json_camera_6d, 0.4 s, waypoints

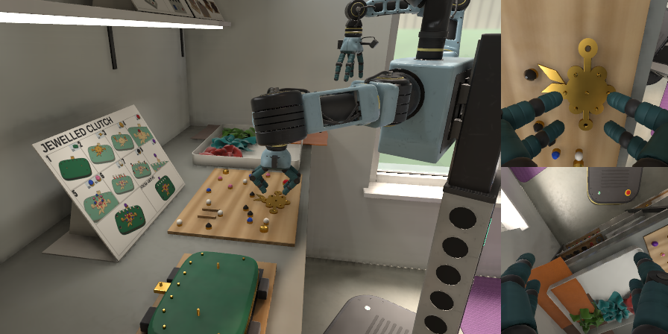R 362 -335 1273, 0 93 36, -62 28 -73, 112, tips 19 -66 131, 19 66 131, -19 66 131, -19 -66 131. L 71 73 1000, 0 93 36, 99 6 -16, 44, tips 19 30 114, 19 -30 114, -19 -30 114, -19 30 114. Base. Camera 476, 0 -93 -36
{"right": {"position": [0.362, -0.335, 1.273], "rotation": [0.782, 0.226, -0.581, -0.623, 0.282, -0.730], "gripper": 0.112, "thumb": [0.019, -0.066, 0.131], "index": [0.019, 0.066, 0.131], "middle": [-0.019, 0.066, 0.131], "ring": [-0.019, -0.066, 0.131]}, "left": {"position": [0.071, 0.073, 1.000], "rotation": [0.169, -0.353, 0.920, 0.986, 0.062, -0.157], "gripper": 0.044, "thumb": [0.019, 0.030, 0.114], "index": [0.019, -0.030, 0.114], "middle": [-0.019, -0.030, 0.114], "ring": [-0.019, 0.030, 0.114]}, "base": [0.000, 0.000, 0.000]}

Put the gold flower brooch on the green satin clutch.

{"right": {"position": [0.362, -0.335, 1.273], "rotation": [0.782, 0.225, -0.581, -0.623, 0.281, -0.730], "gripper": 0.112, "thumb": [0.019, -0.066, 0.131], "index": [0.019, 0.066, 0.131], "middle": [-0.019, 0.066, 0.131], "ring": [-0.019, -0.066, 0.131]}, "left": {"position": [0.076, 0.097, 1.015], "rotation": [0.173, -0.361, 0.917, 0.985, 0.065, -0.161], "gripper": 0.044, "thumb": [0.019, 0.031, 0.114], "index": [0.019, -0.030, 0.114], "middle": [-0.019, -0.031, 0.114], "ring": [-0.019, 0.030, 0.114]}, "base": [0.000, 0.000, 0.000]}
